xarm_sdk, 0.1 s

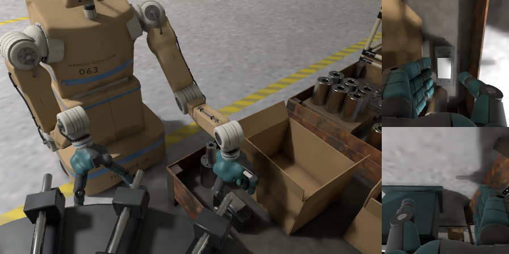R 552 -202 369, 47 0 -88, 0 100 0, 156, tips 0 -96 181, 43 93 184, 14 93 184, -14 93 184, -43 93 184. L 757 188 301, 12 9 -99, 1 -100 -9, 69, tips 0 50 180, 43 -45 184, 14 -45 184, -14 -45 184, -43 -45 184. Camera 1175 -322 1167, -60 45 -66, 60 80 0
right.set_servo_cartesian([551.5, -202.3, 369.5, 180.0, 27.8, -179.8])
right.set_gripper_position(850)
right.move_thumb(0.0, -95.8, 180.6)
right.move_index(42.7, 92.9, 183.7)
right.move_middle(14.2, 92.9, 183.7)
right.move_ring(-14.2, 92.9, 183.7)
right.move_little(-42.7, 92.9, 183.7)
left.set_servo_cartesian([756.8, 188.1, 300.7, -174.8, -7.2, -0.3])
left.set_gripper_position(377)
left.move_thumb(0.0, 49.7, 180.4)
left.move_index(42.7, -45.4, 183.8)
left.move_middle(14.2, -45.4, 183.8)
left.move_ring(-14.2, -45.4, 183.8)
left.move_little(-42.7, -45.4, 183.8)

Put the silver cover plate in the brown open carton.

right.set_servo_cartesian([551.4, -202.2, 369.1, 180.0, 27.8, -179.8])
left.set_servo_cartesian([759.1, 190.5, 283.7, -173.6, -4.2, -0.4])
left.set_gripper_position(371)
left.move_thumb(0.0, 48.5, 180.4)
